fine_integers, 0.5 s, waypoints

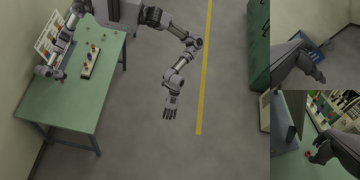R 239 -453 57, 0 0 -100, -66 75 0, 40, tips 15 19 124, 23 74 125, 5 74 125, -11 40 66, -27 38 60. L 408 432 305, 0 0 -100, -100 0 0, 96, tips 15 12 123, 26 -105 124, 5 -106 125, -16 -106 122, -40 -102 103. Base. Camera 1091 347 1677, -49 -10 -87, -25 97 3
23878,-45270,5732,-11017,29394,18,3976,1490,1925,12419,2291,7387,12519,500,7416,12502,-1130,4001,6594,-2706,3772,5970,40779,43191,30486,-22214,22204,-1,9600,1504,1198,12309,2592,-10544,12443,500,-10620,12530,-1611,-10633,12169,-3973,-10203,10318,0,0,0

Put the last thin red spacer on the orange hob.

23664,-45280,1502,-11145,29345,18,2627,1496,2697,12419,2263,6691,12519,500,6547,12505,-1148,4028,6563,-2732,3760,5902,40790,43199,30499,-22215,22204,-6,9600,1501,1195,12310,2592,-10540,12445,500,-10616,12531,-1611,-10632,12169,-3972,-10201,10319,-10,8,0
